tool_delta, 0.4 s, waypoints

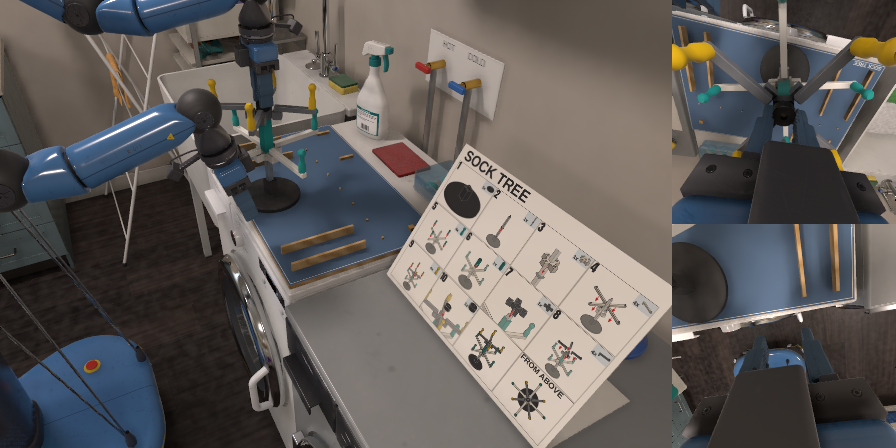R -178 595 816, 23 97 12, 45 0 -89, 44. L -154 455 1011, 0 100 0, -45 0 89, 28. Base. Camera 1570, 0 62 79, 100 0 0

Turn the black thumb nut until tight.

R500500500 L499500502500500523511
